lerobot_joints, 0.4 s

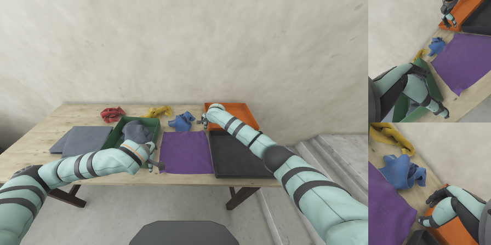R joints 58 26 -45 63 52 -71 58, 645 -123 886, 0 0 -100, 100 9 0, 33, tips 13 17 104, 18 63 105, 3 62 105. L joints 45 47 -52 138 74 -128 124, 377 129 964, 0 0 -100, -100 -1 0, 81, tips 12 11 103, 18 -89 104, 3 -89 105. Torso joints 292. Base. Head 0 40. Camera 116 0 1428, 71 0 -70, 0 -100 0
{"right_j1.pos": 58.5, "right_j2.pos": 25.6, "right_j3.pos": -45.0, "right_j4.pos": 63.3, "right_j5.pos": 52.3, "right_j6.pos": -70.9, "right_j7.pos": 57.5, "right_grip.pos": 41, "right_thumb_x.pos": 12.9, "right_thumb_y.pos": 16.5, "right_thumb_z.pos": 104.2, "right_index_x.pos": 17.8, "right_index_y.pos": 62.6, "right_index_z.pos": 105.2, "right_middle_x.pos": 3.1, "right_middle_y.pos": 62.3, "right_middle_z.pos": 104.8, "left_j1.pos": 45.4, "left_j2.pos": 47.3, "left_j3.pos": -52.2, "left_j4.pos": 138.4, "left_j5.pos": 73.8, "left_j6.pos": -128.5, "left_j7.pos": 124.5, "left_grip.pos": 100, "left_thumb_x.pos": 12.4, "left_thumb_y.pos": 10.6, "left_thumb_z.pos": 103.2, "left_index_x.pos": 17.9, "left_index_y.pos": -89.1, "left_index_z.pos": 104.2, "left_middle_x.pos": 3.0, "left_middle_y.pos": -89.2, "left_middle_z.pos": 105.3, "t1.pos": 292.4, "forward.pos": 0.0, "left.pos": 0.0, "turn_left.pos": 0.0, "pan.pos": 0.0, "tilt.pos": 40.0}

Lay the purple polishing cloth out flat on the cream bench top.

{"right_j1.pos": 59.6, "right_j2.pos": 18.3, "right_j3.pos": -44.9, "right_j4.pos": 55.0, "right_j5.pos": 41.8, "right_j6.pos": -77.1, "right_j7.pos": 78.6, "right_grip.pos": 42, "right_thumb_x.pos": 13.0, "right_thumb_y.pos": 16.3, "right_thumb_z.pos": 104.1, "right_index_x.pos": 17.8, "right_index_y.pos": 62.7, "right_index_z.pos": 105.2, "right_middle_x.pos": 3.1, "right_middle_y.pos": 62.2, "right_middle_z.pos": 104.8, "left_j1.pos": 45.4, "left_j2.pos": 47.3, "left_j3.pos": -52.2, "left_j4.pos": 138.4, "left_j5.pos": 73.8, "left_j6.pos": -128.5, "left_j7.pos": 124.5, "left_grip.pos": 100, "left_thumb_x.pos": 12.5, "left_thumb_y.pos": 10.7, "left_thumb_z.pos": 103.6, "left_index_x.pos": 17.9, "left_index_y.pos": -89.1, "left_index_z.pos": 104.3, "left_middle_x.pos": 3.1, "left_middle_y.pos": -88.6, "left_middle_z.pos": 105.7, "t1.pos": 292.4, "forward.pos": 0.0, "left.pos": 0.0, "turn_left.pos": 0.0, "pan.pos": 0.0, "tilt.pos": 40.0}
